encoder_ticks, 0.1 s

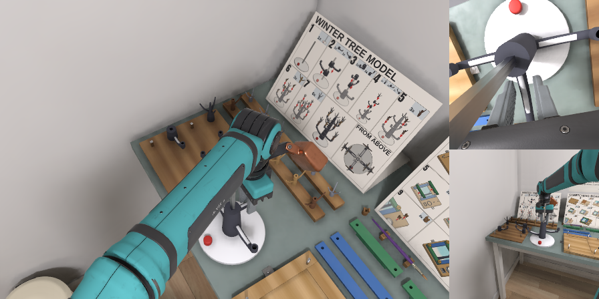R joints 31 -4 109 -3 82 32, 497 -277 108, -13 2 -99, 88 46 -11, 24. Base. Camera 66 -217 925, 58 -1 -81, -2 -100 0
2403,1999,3290,2015,2983,2411,24,0,0,2048

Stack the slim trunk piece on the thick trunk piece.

2403,1997,3277,2015,2998,2411,24,0,0,2048
